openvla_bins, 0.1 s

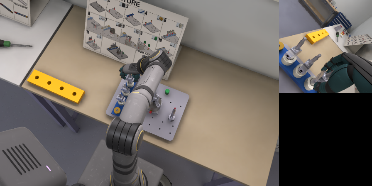R -37 -59 1123, -2 37 93, -93 -34 11, 29, tips 14 20 105, 18 61 105, 3 61 105. Base. Camera 1126, 1 -38 -93

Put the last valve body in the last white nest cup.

128 129 130 128 128 128 45 128 128 128 128 128 128 128 128 128 128 128 128
